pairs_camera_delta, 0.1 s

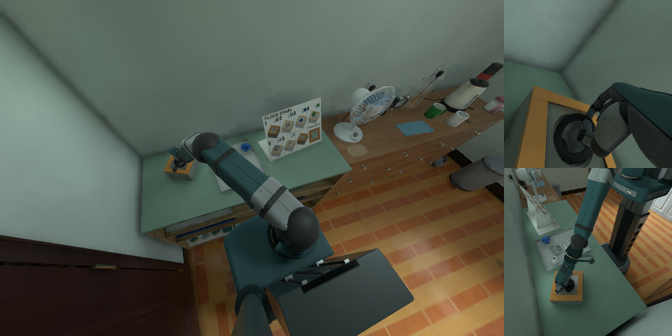R -451 -56 1022, -20 36 91, -72 -69 12, 0, tips 17 37 106, 18 58 108, 6 44 65. Base. Camera 1728, 0 -53 -85

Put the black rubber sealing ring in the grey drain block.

position x=+0 y=+5 z=+6 rotation rx=+0.1 ry=+0.0 rz=+0.0 grip=+1 thumb thumb_x=+0 thumb_y=+4 thumb_z=-2 index index_x=+0 index_y=-2 index_z=+0 middle middle_x=+0 middle_y=+0 middle_z=+0 | base forward=+0 left=+0 turn_left=+0.0
